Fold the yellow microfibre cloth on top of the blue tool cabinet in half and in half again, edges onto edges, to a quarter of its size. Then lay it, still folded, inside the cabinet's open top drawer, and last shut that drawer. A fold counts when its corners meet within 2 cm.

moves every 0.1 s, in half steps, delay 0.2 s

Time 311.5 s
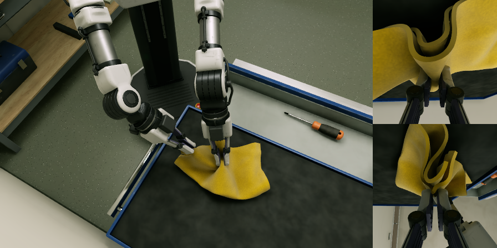C561 R492675329565574481527500596004e432599407 L514685324514585449598483497009e509616429

R479516504 L478520506
R490506506 L490508506
hold
R500498504
hold
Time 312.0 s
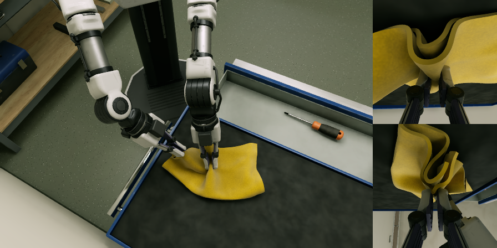C561 R486679329565574482527500596004e428599405 L507691324512586450599485498009e506621428

hold
hold
R501498503
R503496502 L504498505
R503496502 L507498504
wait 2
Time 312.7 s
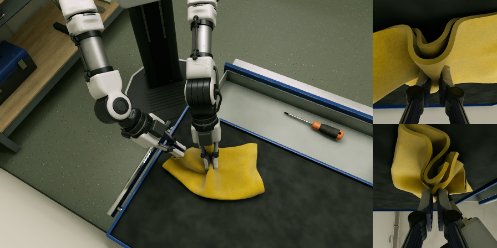C561 R486679329565574482527500596004e428599405 L507690324512586450599485497009e506621428

L500498507500500500500
hold
L501498505500500500509
R501498503
L504502505500500500512
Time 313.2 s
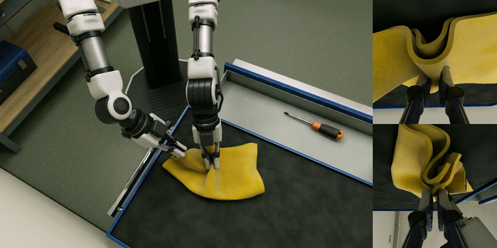C561 R486679329565574482527500596004e428600405 L508691324511586450599485497009e506621428

hold
L504500505500500500517
L506490506
L508482507499500502514
L511474509
